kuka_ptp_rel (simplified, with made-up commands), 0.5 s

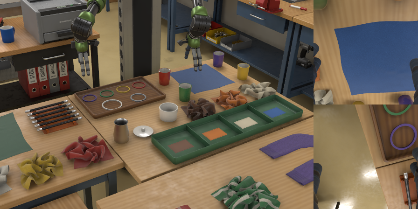R joints 28 22 59 -20 -115 -31, 457 -462 134, 0 0 -100, 100 0 0, 126, tips 0 -75 146, 12 74 147, -12 74 147. L joints -16 41 26 10 -105 15, 564 63 134, 0 0 -100, -100 0 0, 126, tips 0 75 145, 12 -74 147, -12 -74 147. Torso joints 845. Base. Camera 2314 -736 1003, -81 29 -50, 32 95 1

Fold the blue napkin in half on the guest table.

R: PTP_REL {A1 -2.05, A2 -1.80, A3 2.65, A4 -2.11, A5 0.26, A6 -3.78}
R: GRIP(104.1)
R: SET_thumb({thumb_x 0.0, thumb_y 15.2, thumb_z -0.1})
R: SET_index({index_x 0.0, index_y -15.5, index_z -0.1})
R: SET_middle({middle_x 0.0, middle_y -15.5, middle_z -0.1})
L: PTP_REL {A1 -0.23, A2 1.32, A3 -3.45, A4 -2.62, A5 1.38, A6 -3.87}
L: GRIP(104.5)
L: SET_thumb({thumb_x 0.0, thumb_y -15.7, thumb_z 0.4})
L: SET_index({index_x 0.0, index_y 16.1, index_z 0.4})
L: SET_middle({middle_x 0.0, middle_y 16.1, middle_z 0.4})
